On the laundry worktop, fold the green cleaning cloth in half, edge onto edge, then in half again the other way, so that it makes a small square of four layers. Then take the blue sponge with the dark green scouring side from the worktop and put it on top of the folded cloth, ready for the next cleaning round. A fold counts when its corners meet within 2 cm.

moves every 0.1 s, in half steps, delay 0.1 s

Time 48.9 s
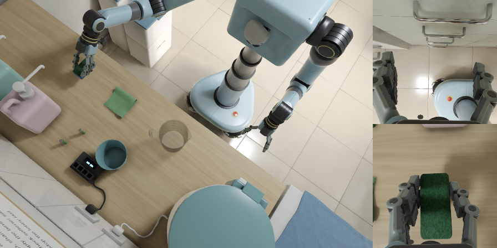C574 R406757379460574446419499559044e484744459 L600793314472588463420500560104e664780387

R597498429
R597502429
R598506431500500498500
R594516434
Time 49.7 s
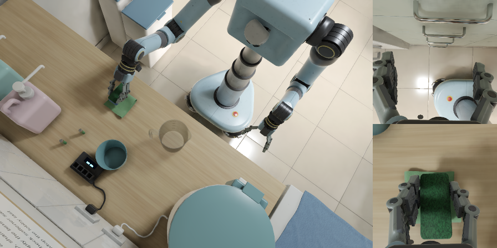C574 R441764353460574446419500559044e505762439 L600793313472588463420500560104e664780387

hold
hold
hold
hold
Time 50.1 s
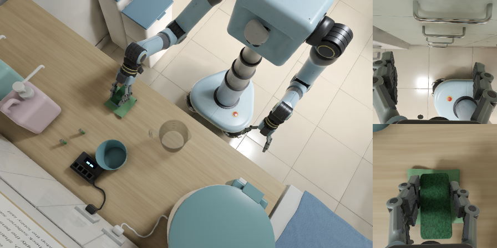C574 R442765353461575446419500559044e505762439 L600793313472588463420500560104e664780387

R492502490
R486504481
R487510480
R491518486
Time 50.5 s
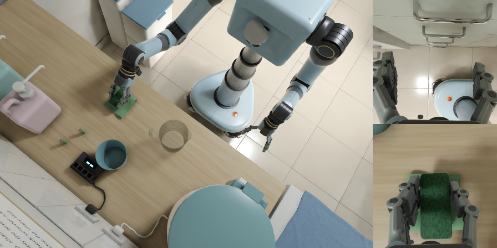C574 R439766350461575446419500559044e505761436 L600793313472588463420500560104e664780387

R494520493
R498516500498500500516
R500508502
hold
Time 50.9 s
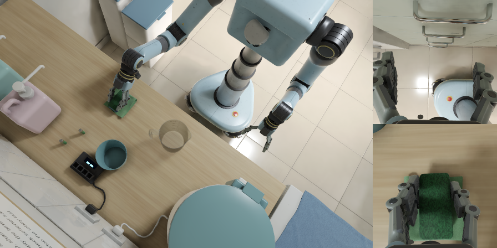C574 R439770349461574446419500559056e506761436 L600793314472588463420500560104e664780387

hold
R502500500500500500522
R500498500
R500490502500500500520
